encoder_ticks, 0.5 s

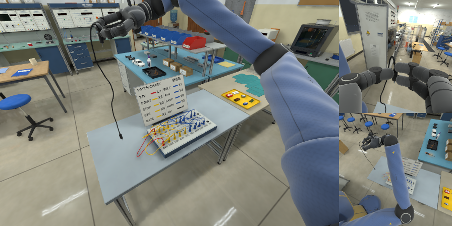R joints 95 33 -64 91 -53 60 158, 701 82 672, -48 83 -27, 86 51 3, 2, tips 0 -15 160, 15 7 160, -15 12 161. Torso joints 723. Base. Head -13 38. Camera 142 -25 751, 76 -17 -62, -22 -97 0
3127,2420,1316,3085,1442,2733,3851,2,0,-15,160,15,7,160,-15,12,161,723,0,0,2048,1901,2481

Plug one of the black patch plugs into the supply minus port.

3115,2418,1328,3085,1449,2732,3857,0,0,-3,153,15,0,156,-15,0,155,723,0,0,2048,1901,2481
